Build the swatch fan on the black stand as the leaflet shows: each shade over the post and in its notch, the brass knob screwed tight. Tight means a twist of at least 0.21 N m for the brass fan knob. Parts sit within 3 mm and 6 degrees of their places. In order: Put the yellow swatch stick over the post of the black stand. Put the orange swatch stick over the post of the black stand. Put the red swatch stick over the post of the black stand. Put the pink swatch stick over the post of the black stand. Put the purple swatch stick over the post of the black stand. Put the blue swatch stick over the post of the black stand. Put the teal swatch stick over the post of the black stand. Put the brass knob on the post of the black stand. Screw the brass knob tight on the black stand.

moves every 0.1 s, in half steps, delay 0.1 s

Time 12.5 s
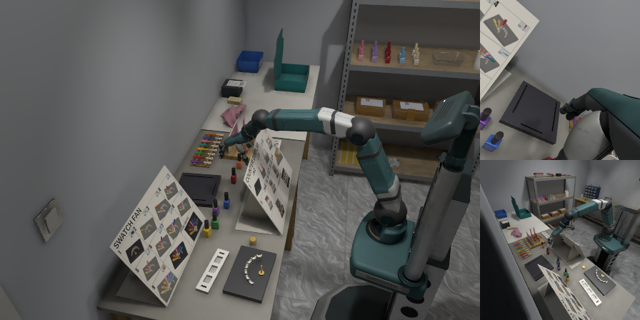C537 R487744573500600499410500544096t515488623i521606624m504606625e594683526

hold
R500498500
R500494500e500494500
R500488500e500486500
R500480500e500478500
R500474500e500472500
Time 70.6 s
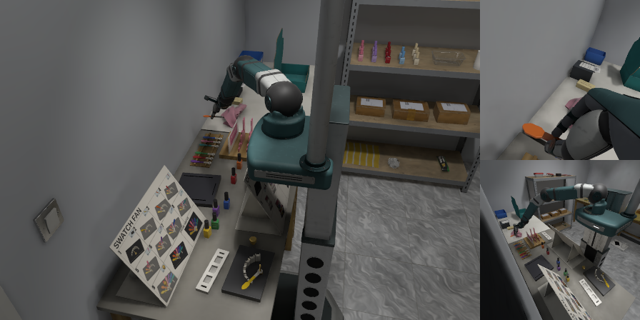C537 R457765699456589508519501598000t516536624i516557625m507545563e500659606

R500482500t501510497i502490497e500484498
hold
Rt501511496i502489496
Rt501510497
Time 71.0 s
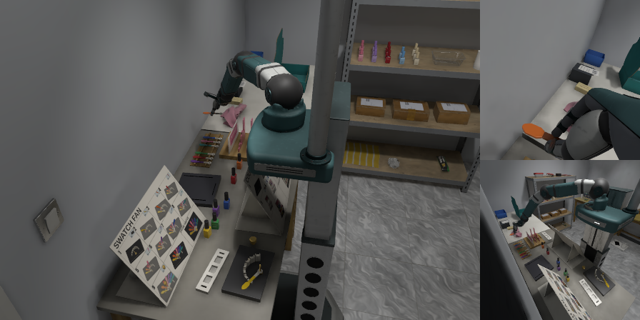C537 R457761699456589508519501598000t516537624i516557625m507545563e500655606

Rt501509497i501491496
R500498498
R499488486501496498500
R499470467504490493500t501513496i502488496
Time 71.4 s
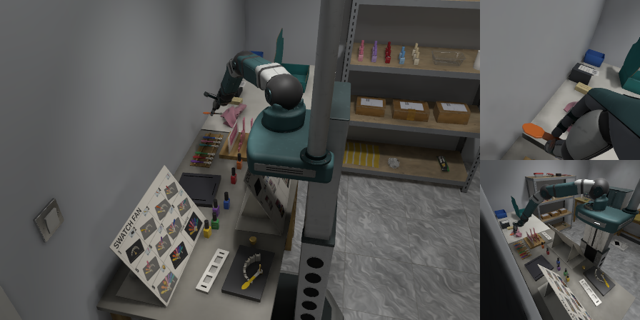C537 R457761699456589508519501598000t516537624i516557625m507545563e500655606

R495468435509480486500t501514495i502486495
R490480397511468479500t502515495
R487490376514460474500t502514495
R486492370516458474500t502513495
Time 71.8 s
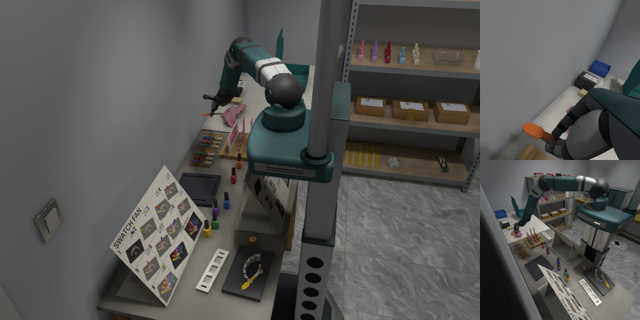C537 R457756686463593508504494600000t516537624i516557625m507545563e498639605

R486492368517458476500
R486492368515460478500t501512496i502487496
R489496367514464480500
R491498366515466484500
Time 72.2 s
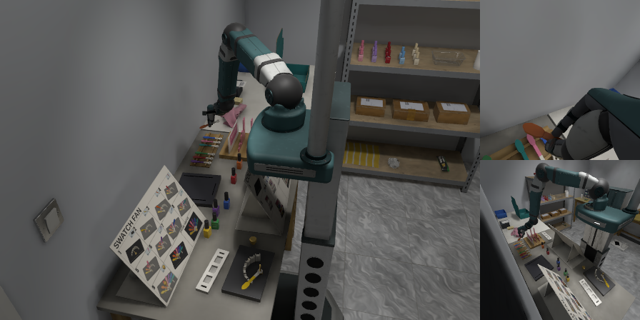C537 R456754658478597511472483595000t516537624i516557625m507545563e491626600

R491500365515466486500t501511496i502488495
R489500367514466489500t501509497i502490496
R488502367514468491500t500508498i501492497
R487506365513468495500t501508498
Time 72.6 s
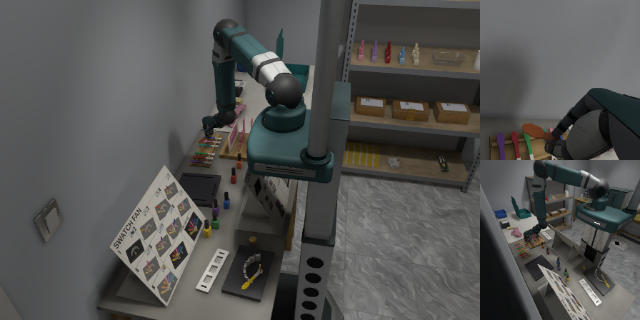C537 R455754631485597518448477582000t516537624i516556625m507545563e484621595

R487508365514468497500t501510497i502491497
R486506368512466497500
R486506368510466500500t501509497i501492497
R485506366507466503500
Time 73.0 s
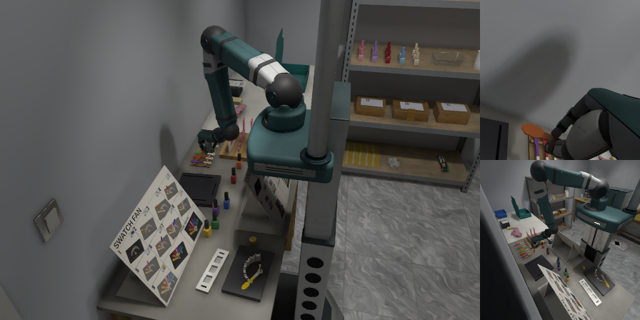C537 R453754603484596525430471565000t516536624i517557625m507545563e472625587

R487504365503468505500
R488502369501468506500
R490500369497466505500t501510497i502490497
R491498366493468506500t501511497
